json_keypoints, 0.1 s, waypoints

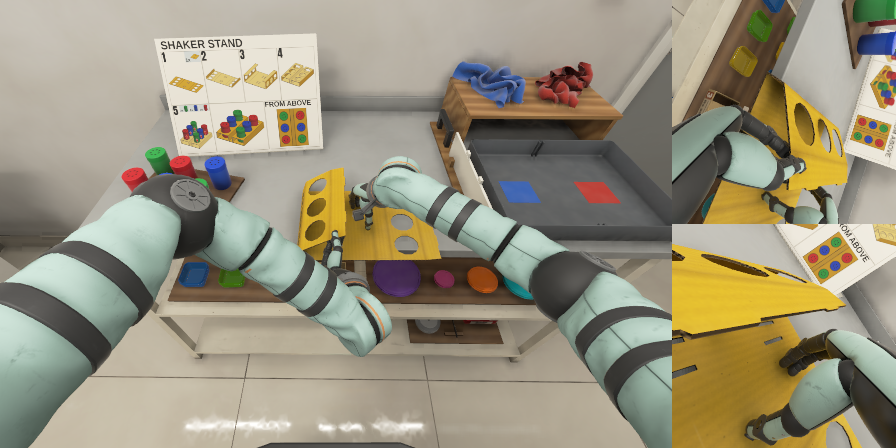R 631 -61 834, 1 0 -100, 92 39 1, 60, tips 14 4 105, 18 76 105, 3 77 105. L 518 -2 894, 97 -11 22, -25 -44 86, 0, tips 19 -37 103, 16 -47 105, 3 -36 101. Base. Head 0 42. Camera 137 -1 1370, 66 0 -75, 0 -100 0
{"right": {"points": [630.3, -61.3, 954.5, 594.2, -76.9, 834.2, 667.7, -45.6, 834.7], "thumb": [13.6, 3.7, 105.2], "index": [17.6, 75.8, 105.1], "middle": [3.3, 76.6, 105.4]}, "left": {"points": [401.9, 11.0, 866.9, 515.6, -6.8, 902.4, 520.6, 2.0, 885.1], "thumb": [18.9, -37.1, 103.1], "index": [16.3, -46.9, 104.7], "middle": [3.2, -35.9, 101.3]}, "base": [0.0, 0.0, 0.000], "head": [-0.001, 0.733]}

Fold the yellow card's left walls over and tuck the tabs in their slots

{"right": {"points": [630.0, -61.3, 946.5, 593.9, -76.7, 826.6, 665.8, -46.7, 826.4], "thumb": [12.6, 5.7, 105.2], "index": [17.7, 72.8, 105.1], "middle": [3.3, 75.6, 105.4]}, "left": {"points": [402.2, 18.0, 864.3, 515.5, -8.5, 895.2, 520.8, 4.7, 880.4], "thumb": [13.5, -71.5, 78.2], "index": [15.7, -20.5, 88.4], "middle": [4.2, -33.9, 100.3]}, "base": [-0.2, 0.2, 0.000], "head": [-0.011, 0.726]}
